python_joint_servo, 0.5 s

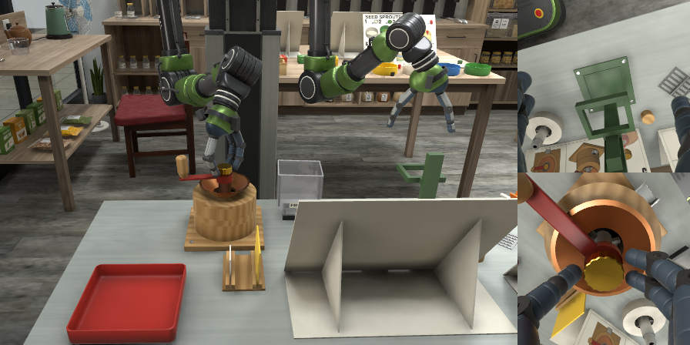R joints -32 3 113 -37 -99 -120, 459 -57 917, -1 1 -100, -77 63 2, 41, tips 0 -30 146, 12 28 147, -12 28 147. L joints 32 -3 133 -23 -96 -152, 365 448 990, 0 0 -100, 36 93 0, 126, tips 0 75 145, 12 -74 147, -12 -74 147. Torso joints 656. Base. Camera 1419 -36 1356, -90 6 -43, 6 100 1
right.servo_j([-0.564, 0.060, 1.964, -0.651, -1.730, -2.096])
right.gripper.move(0.041)
right.move_thumb(0.000, -0.030, 0.146)
right.move_index(0.012, 0.028, 0.147)
right.move_middle(-0.012, 0.028, 0.147)
left.servo_j([0.554, -0.054, 2.326, -0.405, -1.674, -2.657])
left.gripper.move(0.126)
left.move_thumb(0.000, 0.075, 0.145)
left.move_index(0.012, -0.074, 0.147)
left.move_middle(-0.012, -0.074, 0.147)
torso.move(0.656)
base.move(0.000, 0.000, 0.000)

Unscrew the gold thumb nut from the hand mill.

right.servo_j([-0.564, 0.062, 1.961, -0.651, -1.731, -2.097])
right.gripper.move(0.028)
right.move_thumb(0.000, -0.024, 0.146)
right.move_index(0.012, 0.022, 0.147)
right.move_middle(-0.012, 0.022, 0.147)
